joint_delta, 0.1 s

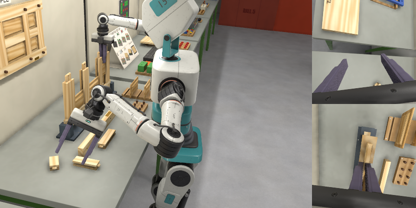R joints 127 60 -117 78 106 -99 -65, 484 -441 260, 1 0 -100, -99 17 -1, 7. L joints 141 96 -123 126 70 -95 -58, 402 487 215, 39 28 -87, 91 2 42, 92. Torso joints 395. Base. Camera 63 1458 939, 4 -89 -45, -100 -7 6

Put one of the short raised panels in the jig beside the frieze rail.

R480517472531494552507493 L499501499501498502501500 T501 B500500500
